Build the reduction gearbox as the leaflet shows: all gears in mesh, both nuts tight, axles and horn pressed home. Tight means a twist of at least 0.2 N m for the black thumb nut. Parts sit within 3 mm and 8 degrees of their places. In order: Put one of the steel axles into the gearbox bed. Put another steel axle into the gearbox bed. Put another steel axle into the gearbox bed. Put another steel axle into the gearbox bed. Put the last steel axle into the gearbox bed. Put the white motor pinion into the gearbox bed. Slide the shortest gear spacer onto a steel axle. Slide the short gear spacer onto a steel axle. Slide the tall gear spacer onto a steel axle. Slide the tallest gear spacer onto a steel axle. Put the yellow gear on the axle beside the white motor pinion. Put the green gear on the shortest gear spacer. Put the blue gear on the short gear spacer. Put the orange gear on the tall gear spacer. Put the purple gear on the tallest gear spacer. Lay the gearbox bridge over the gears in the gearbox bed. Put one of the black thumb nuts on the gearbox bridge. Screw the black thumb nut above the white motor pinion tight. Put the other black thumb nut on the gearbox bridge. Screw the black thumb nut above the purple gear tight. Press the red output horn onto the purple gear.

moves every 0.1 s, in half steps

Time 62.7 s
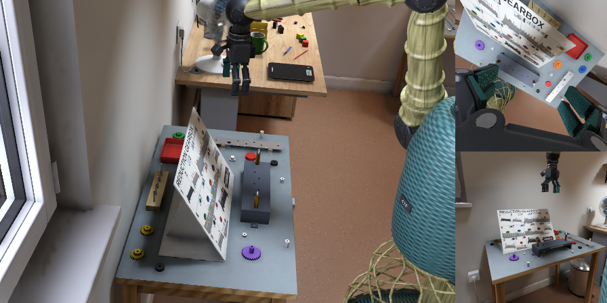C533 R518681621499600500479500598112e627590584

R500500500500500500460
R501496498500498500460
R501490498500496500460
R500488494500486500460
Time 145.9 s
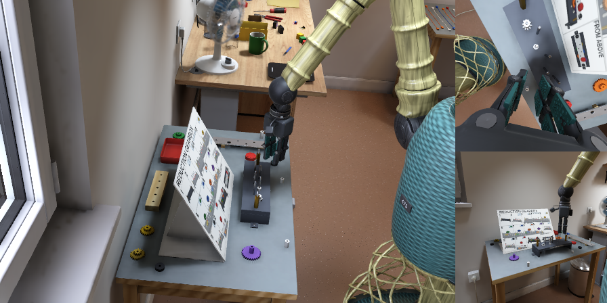C533 R555740619500600500423500563026e624587638

R549554546500416500500
R541574540502428499500
R529582527502450499500
R517578516500472500500
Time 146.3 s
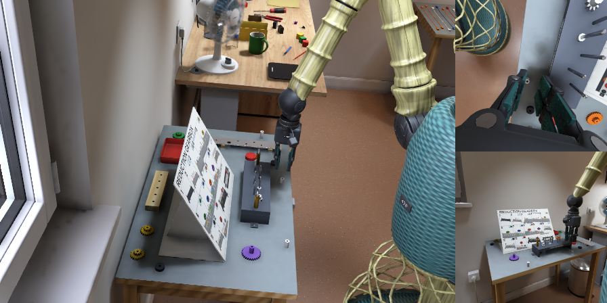C533 R564756628500600500401500515026e616592651

R508558506500488500500
R504536501
R502514499
hold
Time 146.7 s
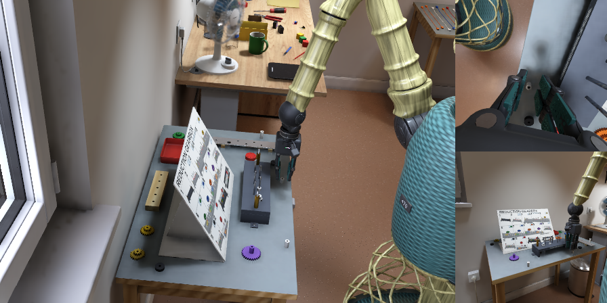C533 R565765629500600500400500509026e607596648

hold
R500500500
R500502500
R500518500
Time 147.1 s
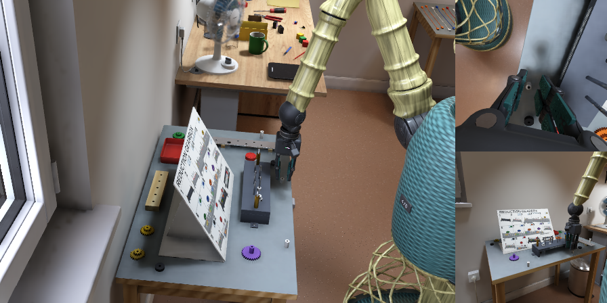C533 R565765629500600500400500509026e606596648

R499532502
R499532502
R500524500
R502516499
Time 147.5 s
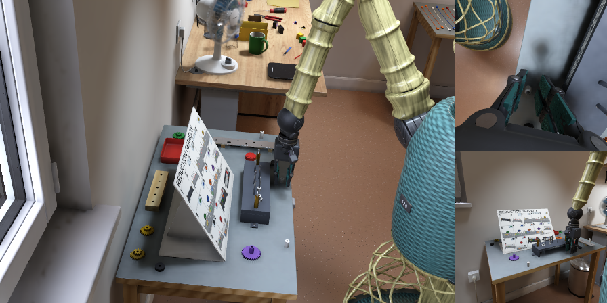C533 R565771629500600500400500509026e599600645

R501512498
hold
R500502500
hold
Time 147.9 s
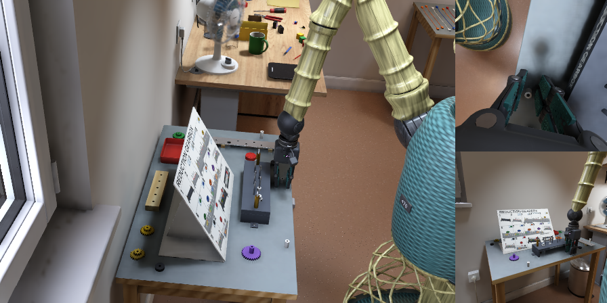C533 R565773629500600500400500509026e597601643

R500500500500500500483
hold
hold
hold
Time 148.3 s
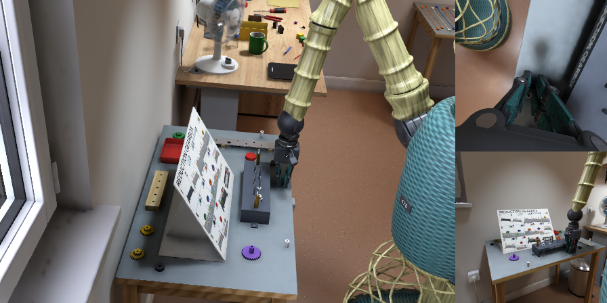C533 R565773629500600500400500509012e597601643

hold
hold
R500488500
R499476498
R500456494500504500500
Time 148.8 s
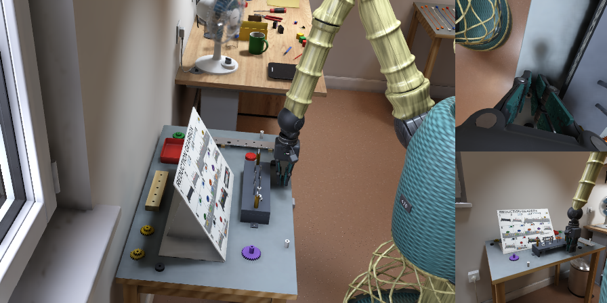C533 R565769629500600500400500510012e600599645

R495436485500512500500
R489422470502528499500
R479416456502546499500
R466418443500562500500
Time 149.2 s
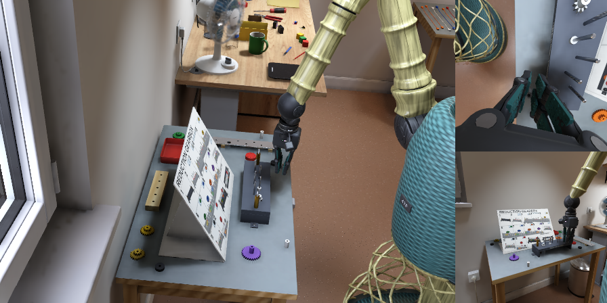C533 R562754623500600501405500530012e615591644

R453424441499574498500
R441438449499584498500
R429452457500590500500
R419468472500590500500
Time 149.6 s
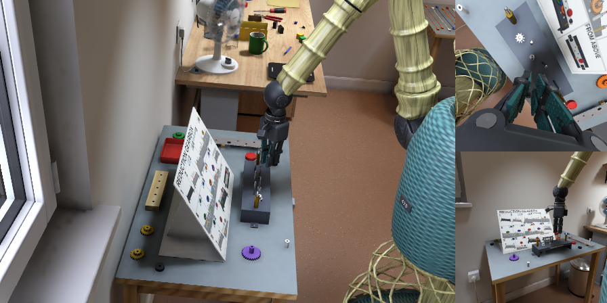C533 R549740612500600501440500580012e621587626

R416480486498582501500
R436498496498560501500
R463508501501534502500
R482508503501516502500
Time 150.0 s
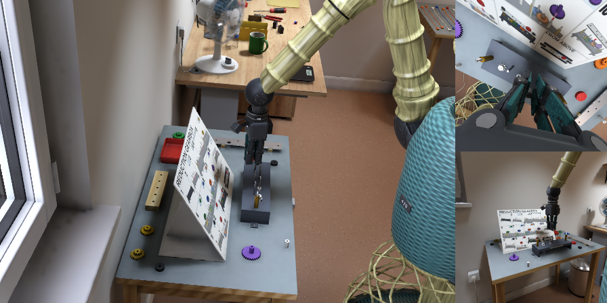C533 R535739611500600500484500599012e614590614

R494506502
hold
R502502499
hold
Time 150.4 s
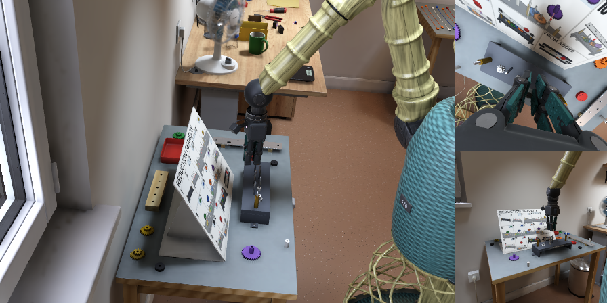C533 R535739611500600500485500599012e612590614

hold
R500510500
R502520499
R502524499
